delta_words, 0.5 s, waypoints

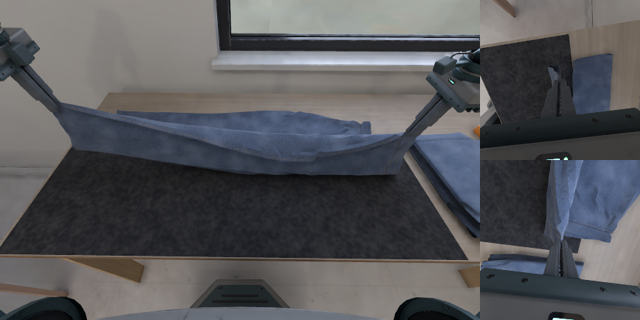R 490 389 411, 0 100 3, 1 -3 100, 3. L -500 333 446, 0 100 6, 2 -6 100, 3. Base. Head 0 52. Camera 550, 0 79 62, 100 0 0

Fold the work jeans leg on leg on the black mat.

R right 1 up 1 near 2 tipaway 0 open 2 L up 2 near 3 tipaway 0 open 2 B566500498
